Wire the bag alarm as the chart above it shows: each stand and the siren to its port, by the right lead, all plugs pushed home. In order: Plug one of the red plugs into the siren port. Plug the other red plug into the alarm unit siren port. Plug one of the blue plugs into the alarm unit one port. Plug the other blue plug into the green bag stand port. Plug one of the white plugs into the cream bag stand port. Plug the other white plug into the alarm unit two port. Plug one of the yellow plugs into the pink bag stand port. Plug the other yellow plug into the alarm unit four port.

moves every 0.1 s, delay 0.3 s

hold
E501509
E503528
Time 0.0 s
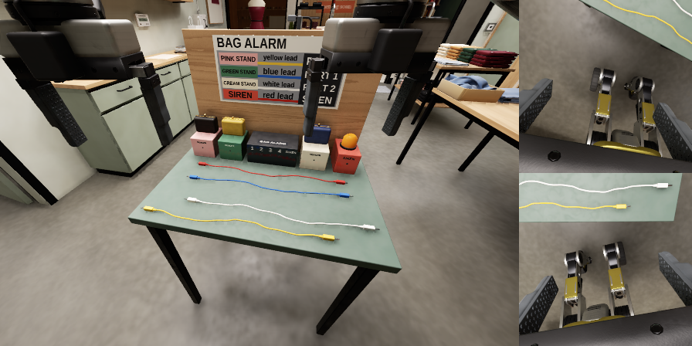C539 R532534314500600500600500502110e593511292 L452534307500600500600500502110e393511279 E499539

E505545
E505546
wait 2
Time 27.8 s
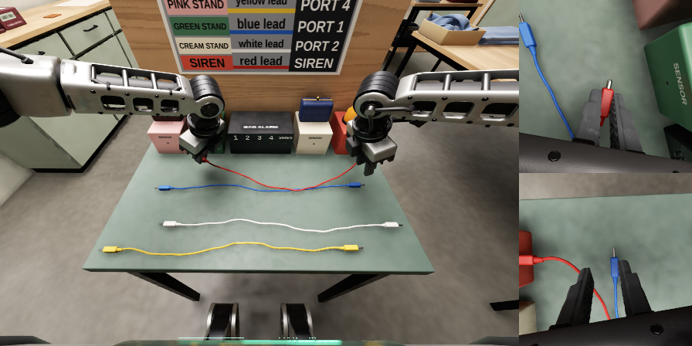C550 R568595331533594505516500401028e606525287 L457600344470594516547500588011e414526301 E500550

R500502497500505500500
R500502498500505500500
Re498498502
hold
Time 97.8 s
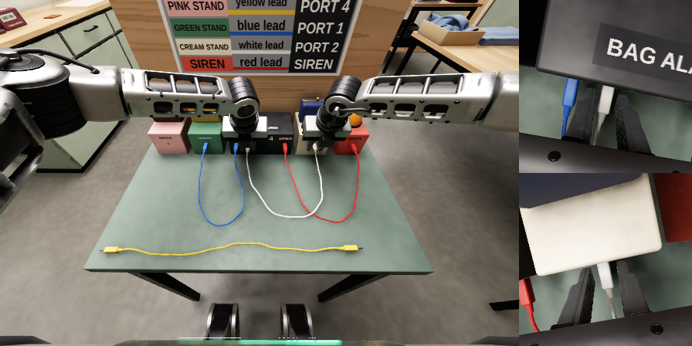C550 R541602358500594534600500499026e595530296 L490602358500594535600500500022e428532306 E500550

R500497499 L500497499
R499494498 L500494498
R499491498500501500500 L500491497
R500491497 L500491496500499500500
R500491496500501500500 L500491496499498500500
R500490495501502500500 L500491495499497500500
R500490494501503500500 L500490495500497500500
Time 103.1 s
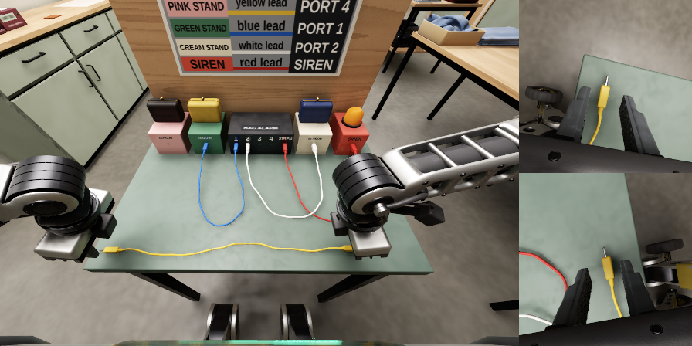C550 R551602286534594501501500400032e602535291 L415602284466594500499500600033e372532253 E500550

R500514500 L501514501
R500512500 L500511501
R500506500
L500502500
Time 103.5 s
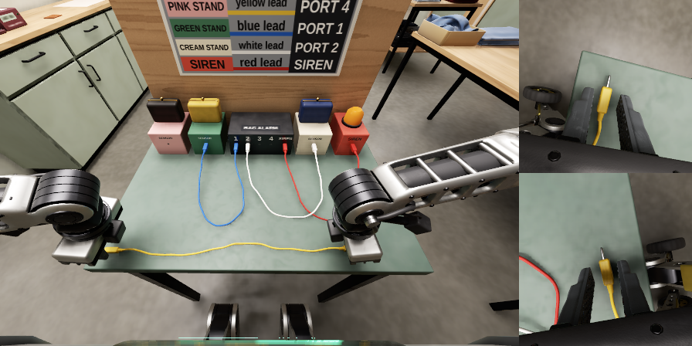C550 R551610285534594500501500400026e602539290 L415610284466594499498500600026e373533256 E500550

R500500500 L500500500
hold
R500500500500500500488 L500500500500500501488
hold
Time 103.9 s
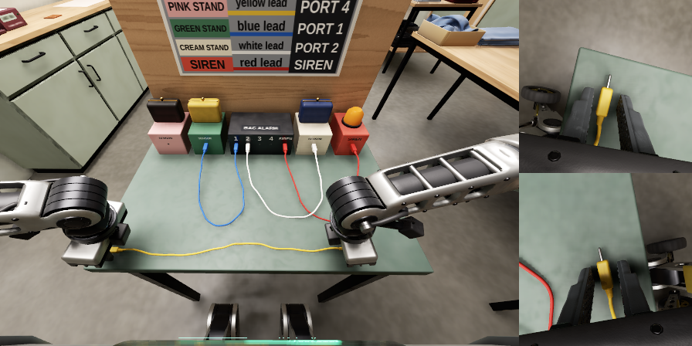C550 R551612285534594501501500400026e602540290 L415612284466594499498500600026e373534257 E500550

L500500500500500500500
hold
hold
R500500500500500500485 L500500500500500500486
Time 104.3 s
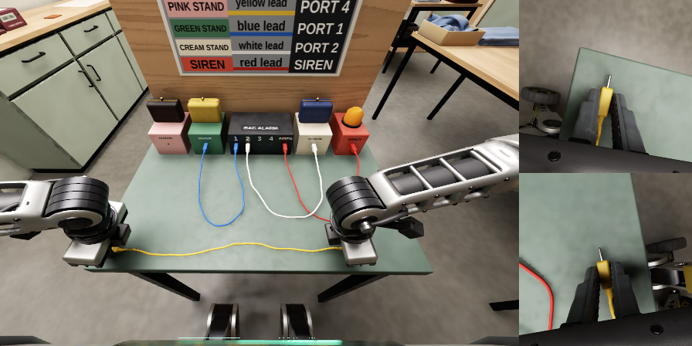C550 R551612285534594501501500400014e602540290 L415612284465594499498500600014e373534257 E500550

hold
hold
hold
hold
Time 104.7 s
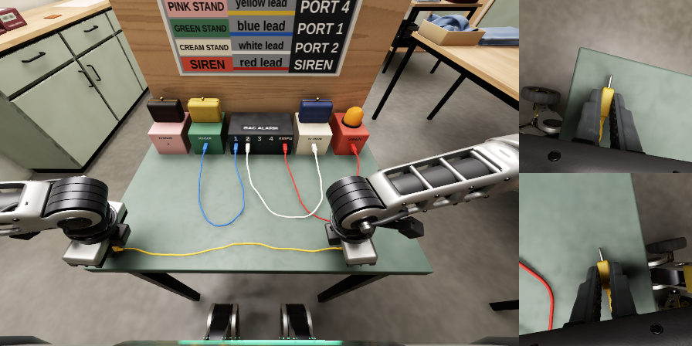C550 R551612285534594501501500400011e602540290 L415612284465594499498500600011e373534257 E500550

hold
R498496502500498500500 L500496501500502500500
R496493503500496500500 L501491503500504500500
R494490504500495499500 L501489504500506500500
R494489505500494499500e492491507 L501488505500506500500
R493487507500493500500 L501487507500507500500
R492487507500493500500 L502487508500508500500
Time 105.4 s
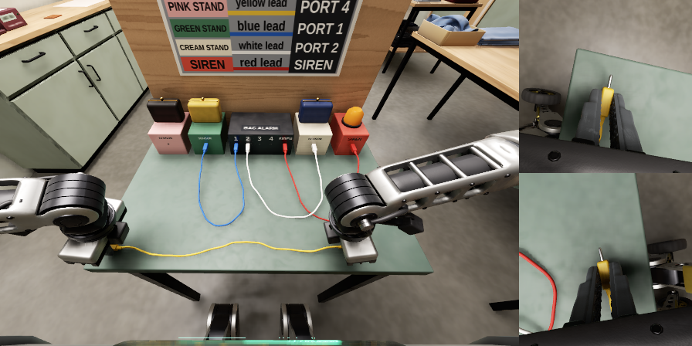C550 R550609287534594502506500400011e600538292 L415609285465594501504500600011e373533256 E500550

R491487508499492500500 L503487509500509500500
R490487510499491500500 L503486510500509500500
R489487511500490500500 L503486511500510500500
R487487511500489500500 L503487512500511500500
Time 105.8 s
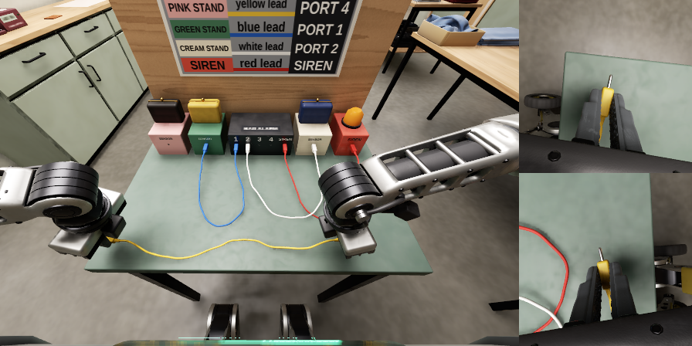C550 R547605289534594506515500401011e598535294 L416604288466594505514500599011e373532256 E500550

R486488513500489500500 L503488514500512500500
R486488515500488500500 L503489515500513500500
R485488517500487500500 L504489517500514500500
R484488519501485500500 L505488520500515500500
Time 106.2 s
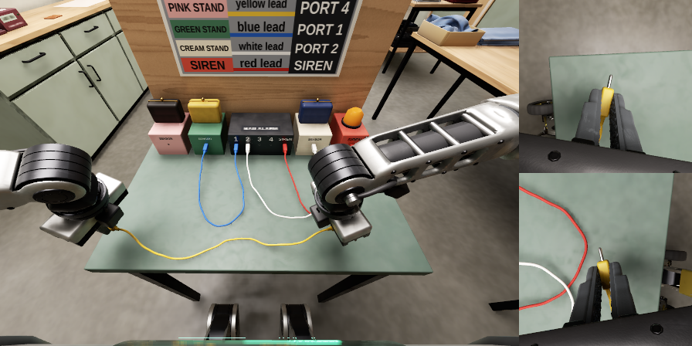C550 R541599294533594510531500405011e594531297 L417598294467594510530500595011e373530256 E500550

R482489521500484500500 L506487523500516500500
R481489524500483500500 L507488524501517500500
R480490525500483500500 L507490526501518500500
R479490526500483500500 L507490527500518500500
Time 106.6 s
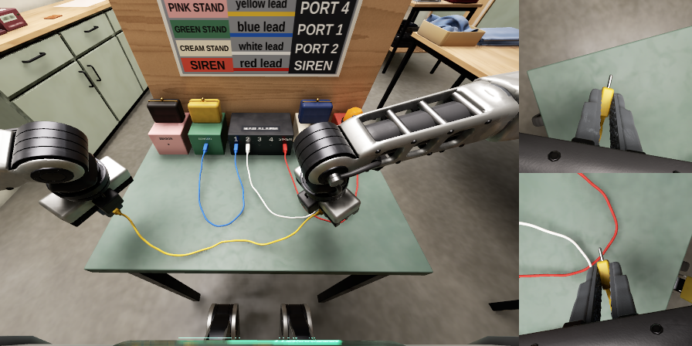C550 R533593303529594518553500415011e587527300 L420592303471594518553500585011e374528259 E500550

R479492526500482501500 L508492527500518500500e504493509
R481494526501482501500e489493503 L508494526500518500500
R483495526501483500500 L507495525500517500500
R484498525500484500500 L507498524500516499500
